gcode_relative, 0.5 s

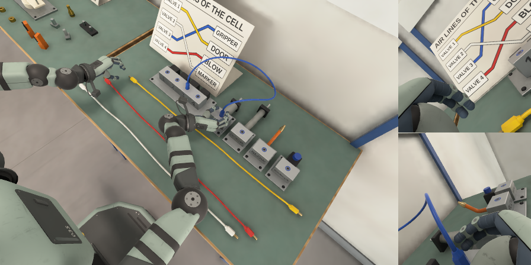R 688 -41 80, 98 5 -20, 5 -100 0, 29, tips 13 19 105, 21 60 105, 6 61 105, -8 34 54. L 543 368 72, 52 -3 -85, -85 -15 -51, 30, tips 13 -18 105, 20 -61 105, 6 -61 105, -8 -34 56. Base. Camera 292 -237 738, 37 26 -89, 68 -73 7

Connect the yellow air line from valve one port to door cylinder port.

T1 G91 G1 X-0.4 Y-0.1 Z1.3 A0.0 B0.0 C0.0 S30.2
T1 M100 (thumb) -0.4 3.9 0.6
T1 M100 (index) -0.1 -1.5 0.2
T1 M100 (middle) 0.3 -1.3 -0.1
T2 G91 G1 X0.2 Y0.1 Z-0.3 A0.4 B0.1 C0.0 S30.5
